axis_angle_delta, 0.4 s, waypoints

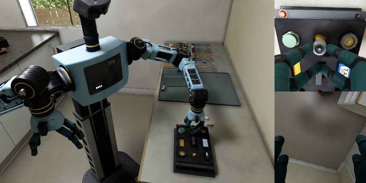R 329 -335 419, 0 0 -100, 57 82 0, 112, tips 19 -66 131, 19 66 131, -19 66 131, -19 -66 131. L 445 282 102, 0 0 -100, 79 61 0, 18, tips 19 16 130, 19 -18 131, -19 -6 127, -19 6 127. Base. Camera 800 -414 881, -61 54 -58, 69 72 -5

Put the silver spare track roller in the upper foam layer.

right position: 0.0 0.0 0.0; index: 0.0 0.0 0.0; middle: 0.0 0.0 0.0; ring: 0.0 0.0 0.0
left position: 0.1 0.0 -1.1; rotation: -0.12 -0.99 0.02 0.4; gripper: 0.3; thumb: 0.0 -1.1 -0.4; index: 0.0 1.8 -0.7; middle: 0.0 0.6 -0.3; ring: 0.0 -0.6 -0.3
base: 0.0 0.0 0.0
